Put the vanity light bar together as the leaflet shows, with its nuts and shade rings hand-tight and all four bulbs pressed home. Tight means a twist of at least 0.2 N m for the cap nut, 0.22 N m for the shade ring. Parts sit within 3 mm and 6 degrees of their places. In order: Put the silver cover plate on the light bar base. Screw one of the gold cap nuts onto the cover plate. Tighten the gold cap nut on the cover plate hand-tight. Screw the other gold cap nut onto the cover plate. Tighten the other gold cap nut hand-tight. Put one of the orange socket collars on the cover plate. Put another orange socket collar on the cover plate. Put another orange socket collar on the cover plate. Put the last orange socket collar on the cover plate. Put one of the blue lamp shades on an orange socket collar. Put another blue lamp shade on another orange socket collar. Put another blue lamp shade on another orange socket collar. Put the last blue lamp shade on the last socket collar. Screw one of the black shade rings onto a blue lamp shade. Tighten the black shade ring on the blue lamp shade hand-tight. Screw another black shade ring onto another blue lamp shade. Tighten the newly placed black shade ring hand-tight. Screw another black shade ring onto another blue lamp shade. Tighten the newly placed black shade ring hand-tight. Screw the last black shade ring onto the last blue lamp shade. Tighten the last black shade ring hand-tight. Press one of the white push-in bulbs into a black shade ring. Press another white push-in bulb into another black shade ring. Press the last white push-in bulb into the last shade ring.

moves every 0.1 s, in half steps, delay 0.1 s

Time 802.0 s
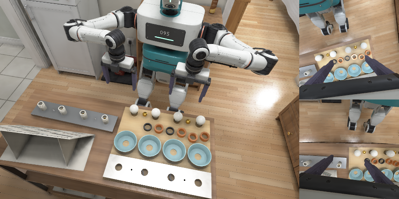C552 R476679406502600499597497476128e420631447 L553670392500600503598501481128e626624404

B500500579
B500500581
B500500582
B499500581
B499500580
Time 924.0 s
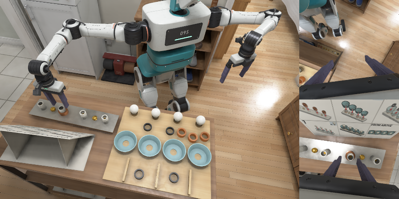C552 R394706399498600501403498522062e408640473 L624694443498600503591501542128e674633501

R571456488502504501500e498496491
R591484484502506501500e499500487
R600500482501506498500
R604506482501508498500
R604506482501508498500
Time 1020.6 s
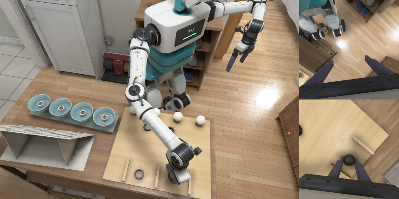C552 R532726318500600496534497406044e488653377 L636695469497600502575501566128e668634539

R414468552502496499500
R411472555504496499500
R409476555504496501500
R409480555502496501500
R409482555502496499500
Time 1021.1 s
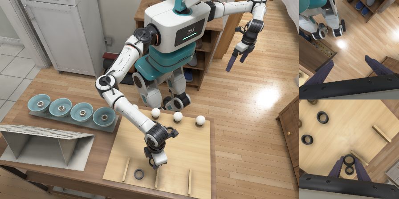C552 R510719331500600496538496407044e463650384 L636695469497600502575501566128e668634539

R408482559502496499500
R408482559502496501500
R407482554502496501500
R408484553502496501500
R408484551502496501500
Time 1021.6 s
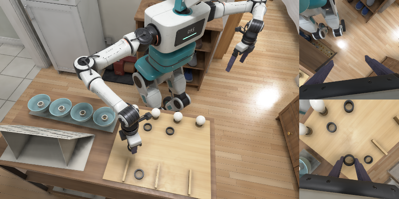C552 R482714348501600496542496409044e435638405 L636695469497600502575501566128e668634539

R410486553502496501500
R409490555e456464582
R409490555502496501500
R410488553
R410488553502496501500
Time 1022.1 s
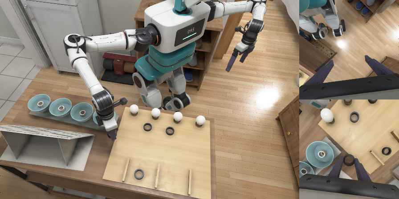C552 R456710363501600497545497411044e424627428 L636695469497600502575501566128e668633539

R410490551
R409492549500496500500e487484575
R407490548500496500500e492488572
R406490552502496501500e495492569
R407492556501496502500
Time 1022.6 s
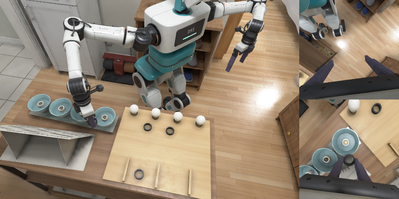C552 R431708377502600497549497413044e421622449 L636695469497600502575501566128e668634539

R405494554
R406496550500496500500
R406498550502496501500e502506542
R406500552501496502500e502510540
R408504553499496502500
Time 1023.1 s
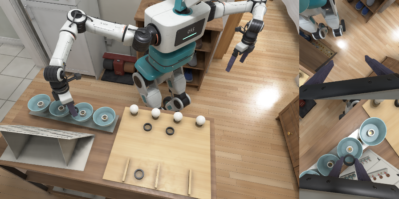C552 R405707392501600497552497415044e421623463 L636695469497600502575501566128e668633539

R413510550500496500500
R428522539
R448530526501498502500
R472528513
R491520504
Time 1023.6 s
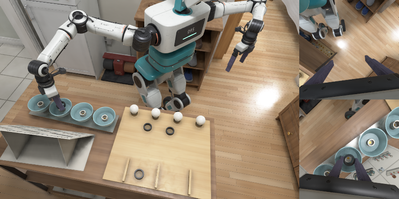C552 R388713401501600497554497416044e421626466 L636694469497600502575501566128e668633539

R500510500
hold
R500500500
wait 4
R499500498
R497502495
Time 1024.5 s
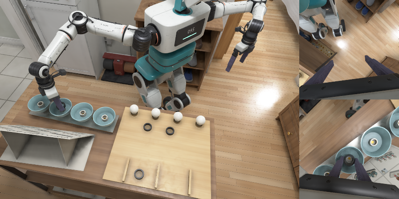C552 R387714401501600497554497416044e421627466 L636695469497600502575501566128e668633539

R498504493
R499508498
R500510500
R500510500
R500512500
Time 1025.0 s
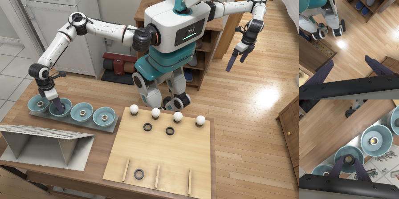C552 R387716400501600497554497416044e421628465 L636695469497600502575501566128e668633539

R500510500
R500510500
R499510502
R499508502
R500506500
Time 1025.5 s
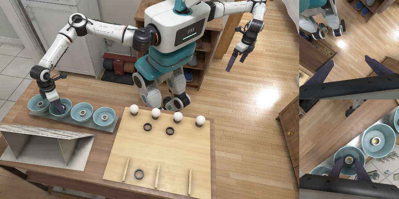C552 R387719401501600497554497416044e421629464 L636695469497600502575501566128e668633539

R500504500
hold
hold
R500504500500546500500e499506502
R500504500500592500500
R501504498500606500500
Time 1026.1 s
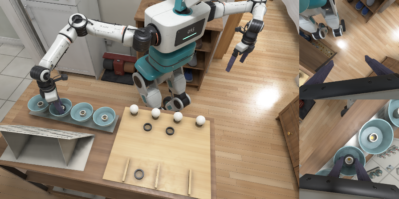C552 R387719401500600497522497403044e421629464 L636695469497600502575501566128e668634539

R501504498500608500500
R501504498500608500500e501490496
R501504498500608500500
R501504496500608500500
R501504496500608500500
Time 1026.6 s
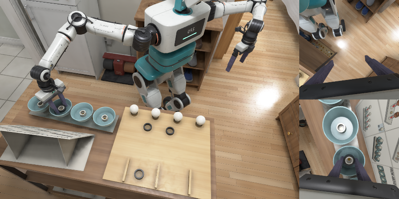C552 R390719401497600499428497430044e421624463 L636695469497600502575501566128e668633539

R499504496500608500500e503486490
R499504496500608500500
R499504496498608499500
R499504496498608501500e503484490
R497504495499608502500
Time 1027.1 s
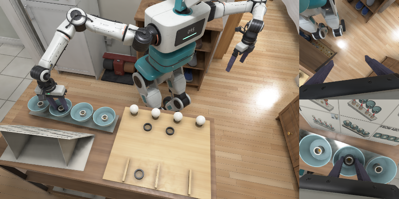C552 R391719400498600502403497525044e422619460 L636695469497600502575501566128e668634539

R497504495500608500500
R497504495499608502500e504482485
R495504495499610502500
R495504495499610502500
R495504495499608502500
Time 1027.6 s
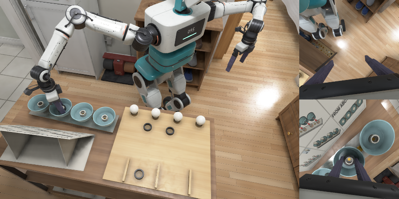C552 R390719398501600503473497596044e423614455 L636695469497600502575501566128e668633539

R495504495499608502500e508478477
R495504497499608502500
R495504497501608502500
R495504497501608502500e509480471
R496504499499608502500
